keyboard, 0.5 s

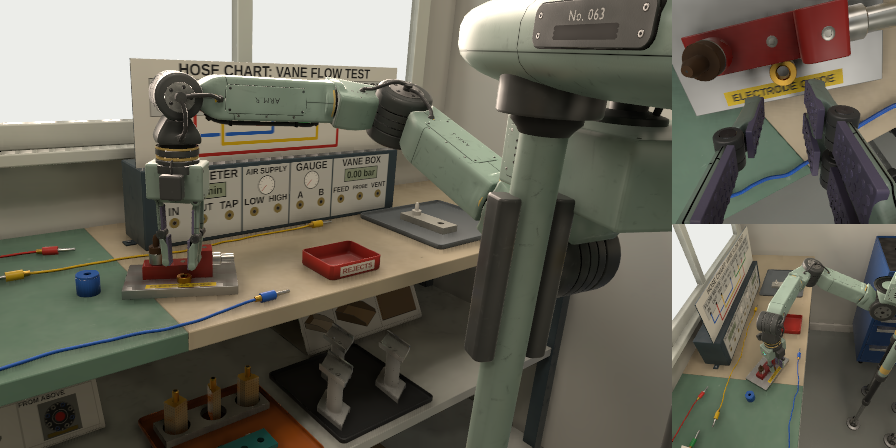R -228 319 819, 0 100 0, 100 0 1, 29. Base. Camera 392, 2 30 95, 100 -5 0

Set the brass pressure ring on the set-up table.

> d2 w4 e4
